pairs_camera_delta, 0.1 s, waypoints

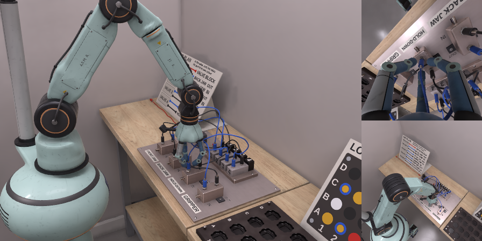R 27 141 1239, -1 91 41, 67 -30 68, 26, tips 0 -21 147, 18 11 147, -18 10 147. Camera 755, -2 -90 -44

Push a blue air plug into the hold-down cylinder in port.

position x=+0 y=+5 z=+2 rotation rx=+1.7 ry=+2.1 rz=-0.6 grip=-1 thumb thumb_x=+0 thumb_y=+0 thumb_z=+0 index index_x=+1 index_y=+0 index_z=-1 middle middle_x=+0 middle_y=+0 middle_z=+0
